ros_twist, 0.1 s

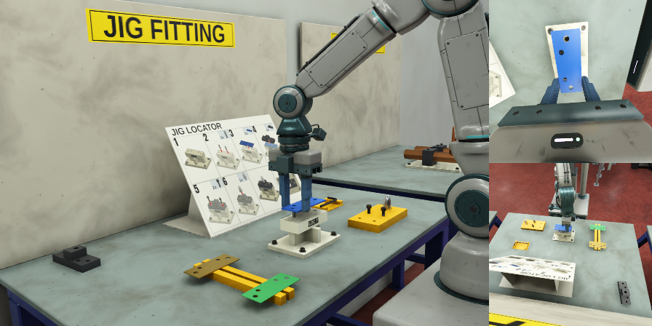R 416 97 104, 0 -1 -100, -100 -2 0, 44. Camera -159 858 376, 68 -71 -18, -73 -69 -4

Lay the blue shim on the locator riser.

twist: {linear: {x: 0.000, y: 0.000, z: 0.000}, angular: {x: 0.00, y: 0.00, z: 0.00}}
gripper: {position: 0.034}
